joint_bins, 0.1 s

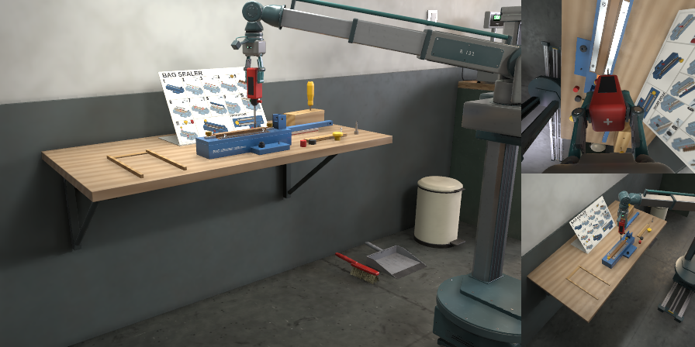R joints 45 101 218 218 0 -101 118, 668 -624 1067, 0 -1 -100, 28 -96 1, 41. Torso joints 630. Base. Camera 1687 866 1227, -55 -79 -27, -82 58 -1

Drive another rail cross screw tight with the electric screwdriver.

128 128 128 128 128 128 128 80 128 128 128 128
